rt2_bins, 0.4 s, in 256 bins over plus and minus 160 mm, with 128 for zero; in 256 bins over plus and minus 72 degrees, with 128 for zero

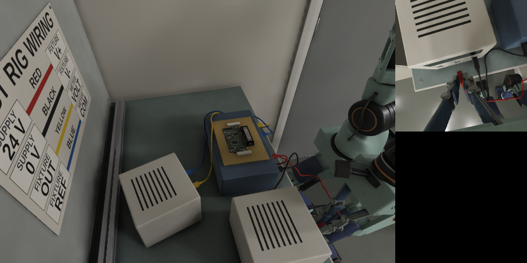R 301 257 911, 31 1 -95, 4 -100 0, 11. Base. Camera 597 452 1447, -7 -70 -71, -99 14 -4

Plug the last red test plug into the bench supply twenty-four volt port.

0 138 129 128 128 128 128 255 128 128 128
